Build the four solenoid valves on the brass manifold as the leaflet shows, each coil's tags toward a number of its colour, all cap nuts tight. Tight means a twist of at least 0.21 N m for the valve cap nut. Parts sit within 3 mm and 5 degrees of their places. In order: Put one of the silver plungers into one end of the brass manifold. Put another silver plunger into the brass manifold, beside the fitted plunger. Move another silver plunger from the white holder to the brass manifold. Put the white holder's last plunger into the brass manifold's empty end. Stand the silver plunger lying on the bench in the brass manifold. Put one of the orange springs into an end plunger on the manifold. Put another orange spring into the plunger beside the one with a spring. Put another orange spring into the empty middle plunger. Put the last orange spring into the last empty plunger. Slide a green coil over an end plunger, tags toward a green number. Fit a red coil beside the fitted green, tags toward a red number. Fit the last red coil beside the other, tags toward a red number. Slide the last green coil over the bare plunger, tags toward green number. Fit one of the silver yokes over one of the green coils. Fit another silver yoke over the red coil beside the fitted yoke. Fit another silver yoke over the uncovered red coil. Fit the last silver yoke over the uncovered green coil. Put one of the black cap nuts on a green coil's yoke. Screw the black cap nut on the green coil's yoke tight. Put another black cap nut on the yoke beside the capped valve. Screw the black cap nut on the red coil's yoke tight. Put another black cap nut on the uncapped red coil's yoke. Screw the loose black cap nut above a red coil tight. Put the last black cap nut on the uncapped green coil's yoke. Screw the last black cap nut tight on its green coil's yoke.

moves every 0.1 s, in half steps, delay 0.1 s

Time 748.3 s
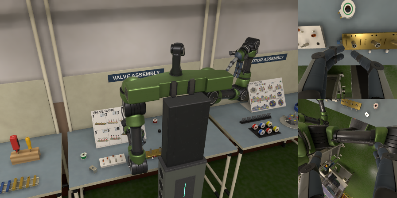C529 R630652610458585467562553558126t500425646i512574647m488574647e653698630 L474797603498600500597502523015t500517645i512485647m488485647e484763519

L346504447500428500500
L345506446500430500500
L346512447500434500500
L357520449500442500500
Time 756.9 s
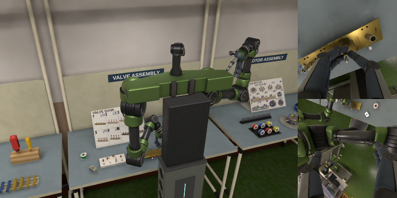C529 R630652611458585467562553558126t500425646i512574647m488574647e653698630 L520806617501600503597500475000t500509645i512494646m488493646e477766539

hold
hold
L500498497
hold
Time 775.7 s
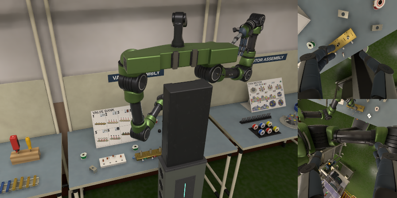C529 R630614611458585467562553558126t500425646i512574647m488574647e653661630 L537767622497600503590504457059t500539645i512463647m488462646e484727553

L449498424518562488500
L448498418529564484500
L448500421539564483500
L454504427541564487500
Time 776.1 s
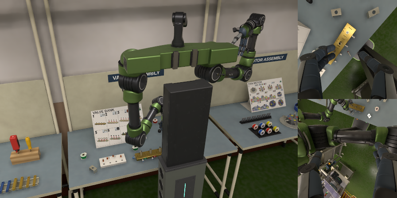C529 R630614611458585467562553558126t500425646i512574647m488574647e653661630 L529767611507599514571505430059t500539645i512463647m488462646e478728541

L461514438541566495500
L468524448538568502500
L476532458535568510500
L480534466533570516500
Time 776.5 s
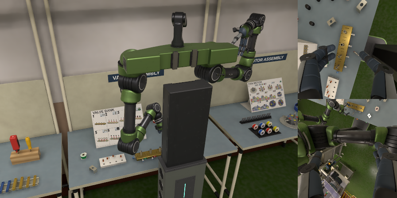C529 R630614610458585467562553558126t500425646i512574647m488574647e653661630 L523769601520592533538523411059t500539645i512463647m488462646e469726522

L481536472530570519500
L483538473527572521500
L485540477523572523500
L488540482520572524500
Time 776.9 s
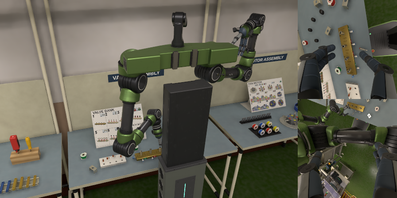C529 R630614611458585467562553558126t500425646i512574647m488574647e653661630 L520776596525588539494542409059t500539645i512463647m488462646e464724516

L490540486516572526500
L492540487512572528500
L494540488508572530500
L495542489505572531500
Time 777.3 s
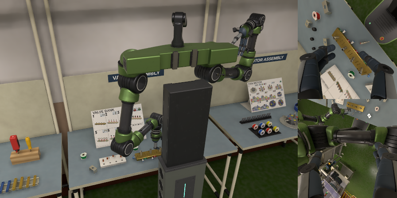C529 R630614611458585467562553558126t500425646i512574647m488574647e653661630 L518783594528589536450545426059t500539645i512463647m488462646e461724516

L494546491500572532500
L496548492496570534500
L496552492490570535500
L499556494487568535500
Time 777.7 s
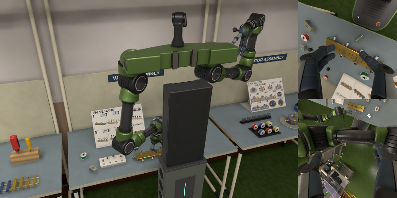C529 R630614611458585467562553558126t500425646i512574647m488574647e653661630 L517792592523594524415532457059t500539645i512463647m488462646e462725522

L498564496482566536500
L497570498479564537500
L498572499480558532500
L498568499485550524500
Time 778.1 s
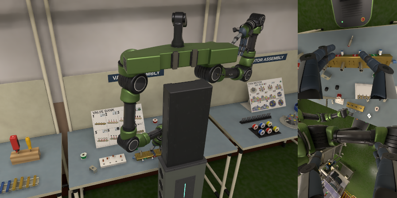C529 R630614611458585467562553558126t500425646i512574647m488574647e653661630 L517804592508600506401508493059t500539645i512463647m488462646e468727530

L498548499492532514500
L498526496497516505500
hold
hold
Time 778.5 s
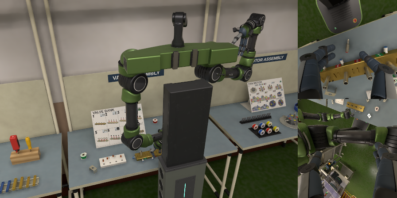C529 R630614611458585467562553558126t500425646i512574647m488574647e653661630 L517812592500600499401500512059t500539645i512463647m488462646e473728536

hold
hold
hold
Lt500502501i500498501m500498501
Lt500511502i500489502m500489502
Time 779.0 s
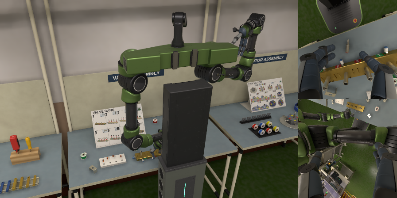C529 R630614611458585467562553558126t500425646i512574647m488574647e653661630 L517812592500600499401500512059t500539645i512463647m488462646e473728536

Lt500523502i500479502m500481502
Lt500530500i500469500m500471500
Li500478499m500474498
Lt500515497i500484497
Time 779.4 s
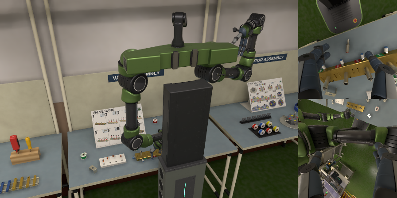C529 R630614611458585467562553558126t500425646i512574647m488574647e653661630 L517812592500600499401500512101t500560648i512442649m488443649e473728536

hold
hold
hold
L498502499t500491500i500508500m500508500
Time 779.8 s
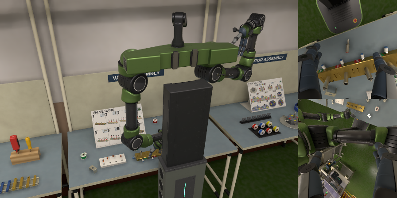C529 R630614611458585467562553558126t500425646i512574647m488574647e653661630 L517812592500600499401500512126t500575645i512427647m488427647e473728536

L498506499t500487500i500512500m500512500
L498510499502502501500t500488500i500511500m500511500
L498512499t500489499i500510499m500510499
L497512498t500488500i500511500m500511500
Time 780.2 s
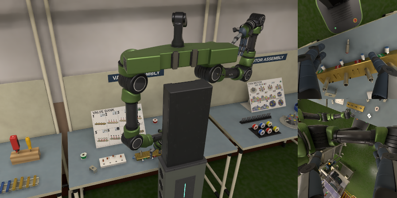C529 R630614611458585467562553558126t500425646i512574647m488574647e653661630 L517813592500600500401500512106t500562646i512439647m488439647e473728536

L497510498t500488500i500511500m500511500
L497510498t500487499i500512500m500512500
L498510499500502500500t500488494i500512496m500511496
L498508499t500488489i500512492m500511492
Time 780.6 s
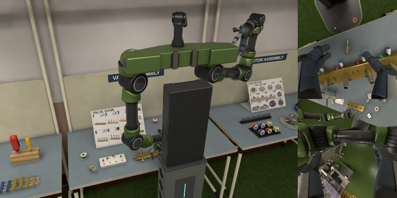C529 R630614611458585467562553558126t500425646i512574647m488574647e653661630 L516816592500600500401500513072t500544644i512455646m488455646e474728536

L500504497t500488486i500513485m500513485
L500502497t500489489i500511487m500512487
Lt500489494i500510492m500510492
Lt500490498i500510497m500510497
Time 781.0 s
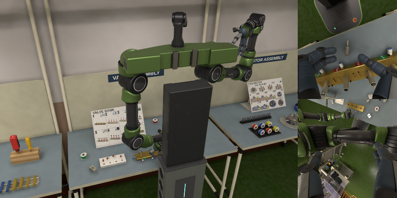C529 R630614611458585467562553558126t500425646i512574647m488574647e653661630 L517816592500600500401500514042t500530630i512470631m488471631e474728537

Lt500494500i500511500m500506500
Lt500495500i500505500m500505500
Lt500496500i500504500m500505500
Lt500497499i500501499m500502499
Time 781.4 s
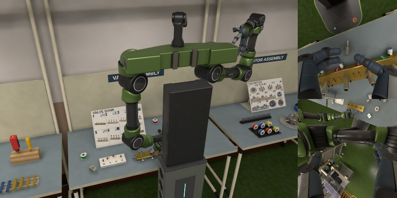C529 R630614611458585467562553558126t500425646i512574647m488574647e653661630 L517816592500600500401500514028t500523630i512479631m488477631e474728537

L500502497t500498500i500502500m500503500
L500514497t500497499i500502499m500502499
L501526496t500499500i500501500m500502500
L500532497
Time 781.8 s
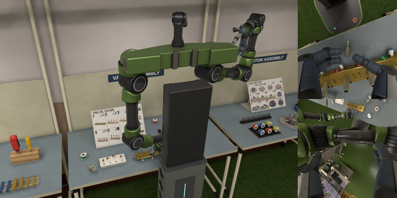C529 R630614611458585467562553558126t500425646i512574647m488574647e653661630 L516818592499600500401499514022t500520629i512481630m488480630e474728537

L500530497
L500524497
L500518497
hold
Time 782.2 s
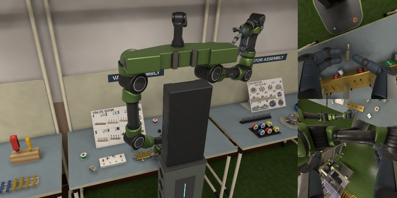C529 R630614611458585467562553558126t500425646i512574647m488574647e653661630 L517823592499600500401499514022t500520629i512481630m488481630e476728538

hold
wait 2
L498502499
L498506499
L498510499
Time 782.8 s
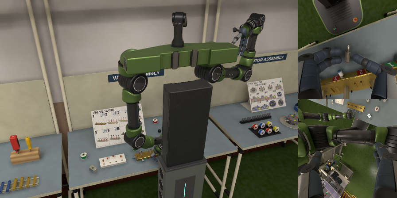C529 R630614611458585467562553558126t500425646i512574647m488574647e653661630 L517824592500600500401500514022t500520629i512481630m488481630e477728539

L500512497
L501512498
L500500497
Lt500501501
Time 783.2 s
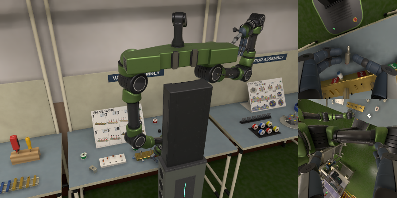C529 R630614611458585467562553558126t500425646i512574647m488574647e653661630 L517826592499600500401499513022t500519628i512481630m488481630e477728540

hold
Lt500501501
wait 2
Lt500500501i500501500m500501500
Lt500496500i500505500m500505500
hold
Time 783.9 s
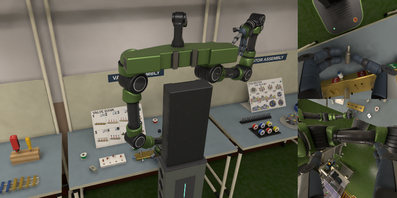C529 R630614611458585467562553558126t500425646i512574647m488574647e653661630 L517825592499600500401499514022t500520629i512481630m488481630e477728539

Lt500495500i500505500m500505500
Lt500496500i500505500m500505500
Lt500496500i500505500m500505500
Lt500496500i500505500m500505500
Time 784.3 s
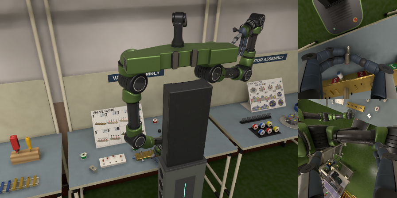C529 R630614611458585467562553558126t500425646i512574647m488574647e653661630 L517825592499600500401499514011t500514629i512486630m488487630e477728539

Lt500501501i500502500m500499500
Lt500498499i500501499m500502499
Lt500494496i500504497m500504497
Lt500491494i500506496m500507496
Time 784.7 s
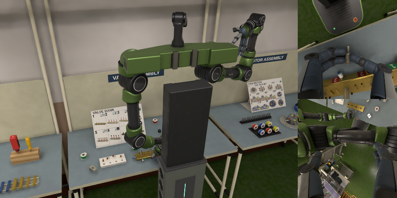C529 R630614611458585467562553558126t500425646i512574647m488574647e653661630 L517825592499600500401499514007t500513629i512489631m488489631e477728539

L498502499
Lt500493496i500506497m500507497
Lt500494497i500507497
hold
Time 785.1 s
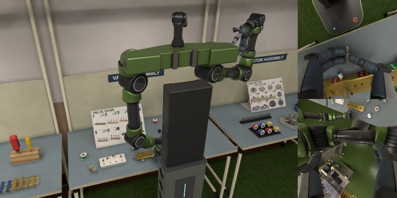C529 R630614611458585467562553558126t500425646i512574647m488574647e653661630 L517826592500600500401500514004t500510627i512489630m488490630e477728540

Lt500494498
hold
hold
hold
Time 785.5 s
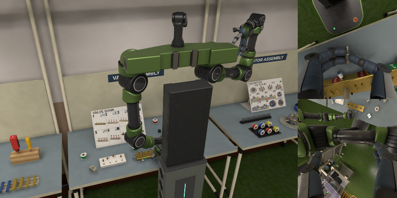C529 R630614611458585467562553558126t500425646i512574647m488574647e653661630 L517825592500600500401500514004t500511627i512490630m488490630e477728539

hold
L500498497
L500494497
L498488496
L497480498
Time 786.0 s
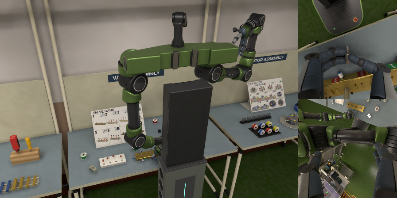C529 R630614611458585467562553558126t500425646i512574647m488574647e653661630 L517825592500600500401500514003t500510627i512489631m488490630e477728539

L497474498
L497472498t500495498i500508495
L497474498
L500478497
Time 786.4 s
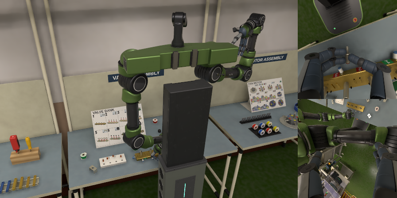C529 R630614611458585467562553558126t500425646i512574647m488574647e653661630 L516820591500600500401500513003t500510628i512490631m488490630e475728537

hold
hold
L498498499
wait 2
L498482503506522516500
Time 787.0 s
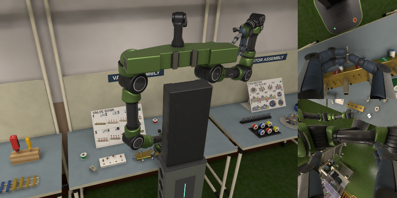C529 R630614611458585467562553558126t500425646i512574647m488574647e653661630 L517819592500600500401500514003t500510628i512490631m488490630e474728537

L497464510510544531500
L503456507515560540500
L503460500516564543500
L501470498517568542500
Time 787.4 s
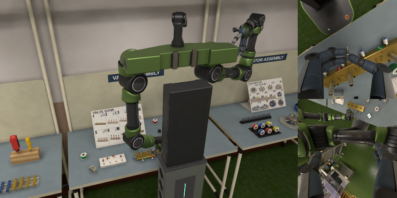C529 R630614611458585467562553558126t500425646i512574647m488574647e653661630 L516814593486599506407484534003t500510628i512490631m488490630e475728538

L498474503518568540500
L501468516517566542500
L507458525518560547500
L510460527514550556500
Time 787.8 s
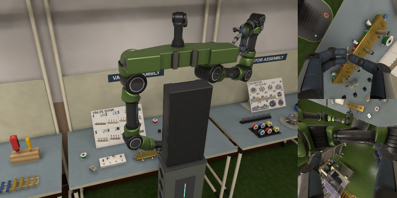C529 R630614611458585467562553558126t500425646i512574647m488574647e653661630 L516808595467591526435458564003t500510628i512490631m488490630e473728538

L508468523512540565500
L503482520513540568500
L497492518513544564500
L493500517513552558500
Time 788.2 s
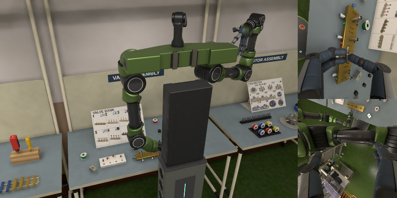C529 R630614611458585467562553558126t500425646i512574647m488574647e653661630 L517802601445568548482434573003t500510628i512490631m488490631e482728541

L493502517514558552500
L498504516513564546500
L502506514511566543500t500496498i500508494m500507495
L506508509508568540500
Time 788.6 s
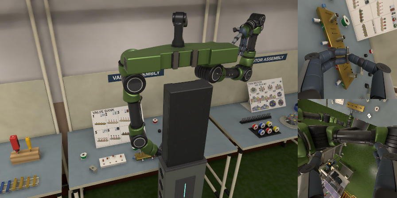C529 R630614611458585467562553558126t500425646i512574647m488574647e653661630 L516801604446548569524430567003t500510628i512490631m488490631e481728540

L511508505507570539500
L510508497505572541500
L509504491504570542500
L503502490505562548500
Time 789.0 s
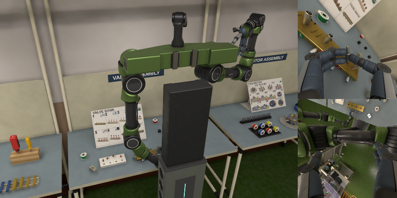C529 R630614611458585467562553558126t500425646i512574647m488574647e653661630 L519802606469533589565438545003t500511628i512490630m488491630e471728538

L495500497508552555500
L489500522513528564500
L485500548520506568500
L491498567526490567500
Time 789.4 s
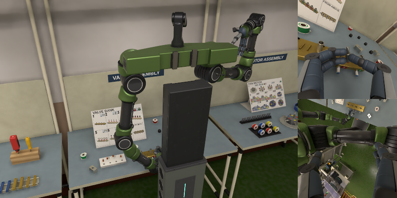C529 R630614611458585467562553558126t500425646i512574647m488574647e653661630 L519803607490522597592464518003t500511628i512490630m488491630e460727534

L496498568525484562500
L501498547519488543500
L499500522
L496502502
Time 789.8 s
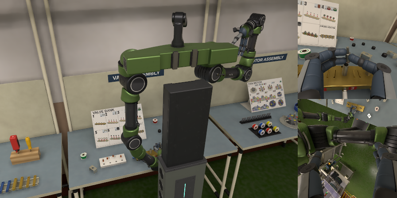C529 R630614611458585467562553558126t500425646i512574647m488574647e653661630 L518802618479502598598498521003t500511628i512490630m488491630e473728537

hold
hold
hold
hold
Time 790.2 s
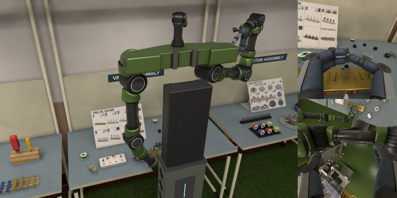C529 R629614611458585467562553558126t500425646i512574647m488574647e653661630 L518802619478500598598500522003t500511628i512490630m488491630e474728538

hold
hold
L498500499481498509500
L497498498463498518500t500496499i500508494m500506496
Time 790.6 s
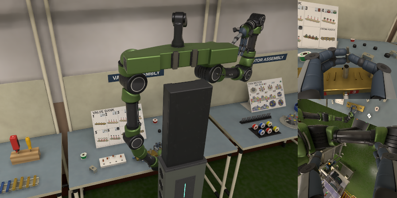C529 R630614611458585467562553558126t500425646i512574647m488574647e653661630 L518802619478500598598500522003t500511628i512490630m488491630e475728538

L498498496462500515500
L499502494
L501506496
hold
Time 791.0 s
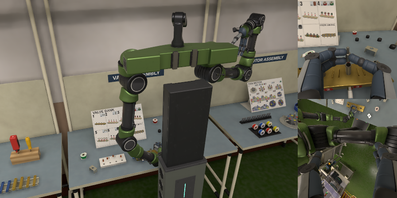C529 R629614610458585467562553558126t500425646i512574647m488574647e653661630 L518803619477517596597512521003t500511628i512490630m488491630e464727532

L501504498
hold
L500502497
hold
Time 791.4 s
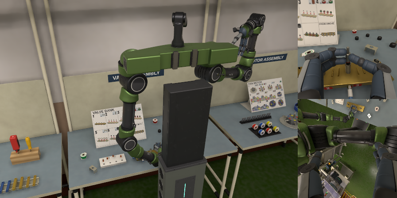C529 R630614611458585467562553558126t500425646i512574647m488574647e653661630 L518804619477517596597512521003t500511628i512490630m488491630e465727532

hold
hold
hold
hold
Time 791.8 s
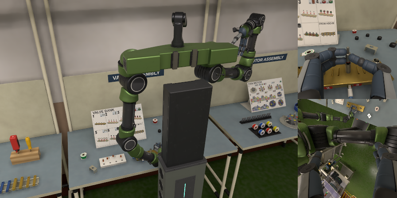C529 R630614611458585467562553558126t500425646i512574647m488574647e653661630 L518804619477517596597512521003t500511628i512490630m488491630e465727533

L498502499
L497508498
L497512498
L498510496
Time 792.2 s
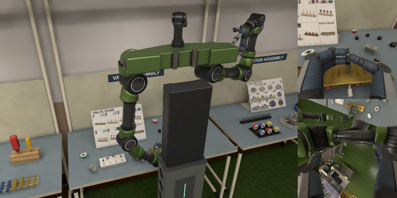C529 R630614611458585467562553558126t500425646i512574647m488574647e653661630 L518805619477517596597512521003t500511628i512490630m488491630e466727533

L500498497
L498496499
hold
hold
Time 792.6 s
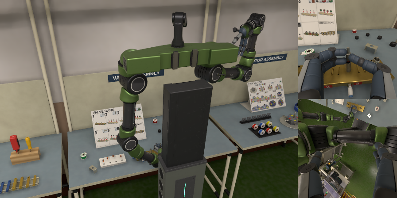C529 R630614611458585467562553558126t500425646i512574647m488574647e653661630 L518805618477517596597512521001t500511628i512490630m488495627e466727533

Lt500495498i500509494m500502500
hold
hold
hold
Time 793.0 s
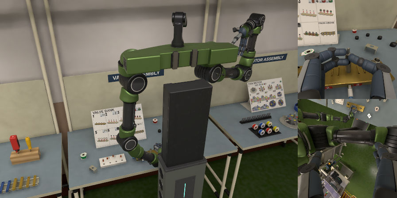C529 R630614611458585467562553558126t500425646i512574647m488574647e653661630 L518805619477517596597512521000t500510628i512490630m488497626e466727533

L500496497
L500494497496500499500t500495499i500511494
L500494497492500497500
L497496498489500495500
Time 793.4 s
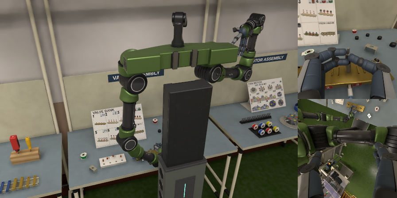C529 R630614611458585467562553558126t500425646i512574647m488574647e653661630 L518804619477517596597512521000t500510628i512490630m488497627e465727532

L498494496486500492500
L500494497481500492500t500494497i500512492m500502500
L500494497480502490500
L500496497480502490500
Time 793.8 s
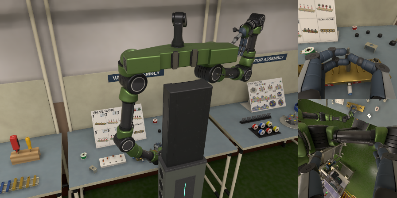C529 R630614611458585467562553558126t500425646i512574647m488574647e653661630 L518804618478527594597510520000t500509629i512490631m488498627e461726530

L498498496481500492500
L500498497484500491500
L500500497487500493500
L500500497491500496500
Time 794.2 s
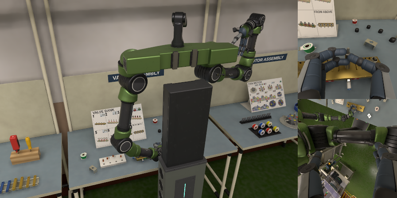C529 R630614611458585467562553558126t500425646i512574647m488574647e653661630 L518804618480539590598507519000t500509629i512490631m488499627e458725526

L500498497494500498500
hold
hold
hold
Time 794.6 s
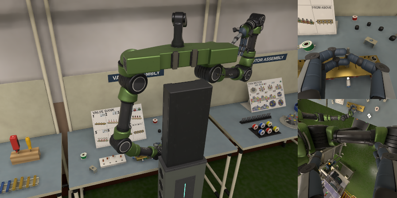C529 R630614611458585467562553558126t500425646i512574647m488574647e653661630 L518804618481543588598506519000t500509629i512490631m488499627e457725525

hold
L497502498502500497500
L498504496503500495500
L498506496
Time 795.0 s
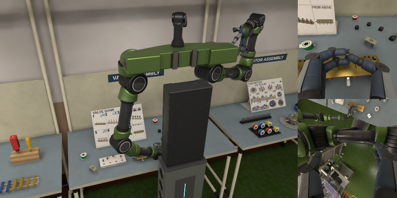C529 R630614611458585467562553558126t500425646i512574647m488574647e653661630 L518804618481543588598505519000t500509629i512490631m488499627e457725525

L500508497
L500510497
L500512497
L500512497
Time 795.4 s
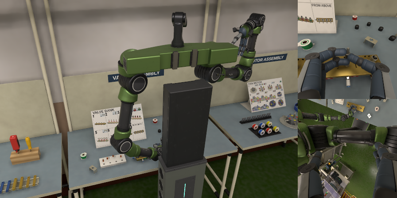C529 R630614611458585467562553558126t500425646i512574647m488574647e653661630 L518806618482542589598504519000t500509629i512490631m488499627e458725525

L497498498
hold
hold
hold
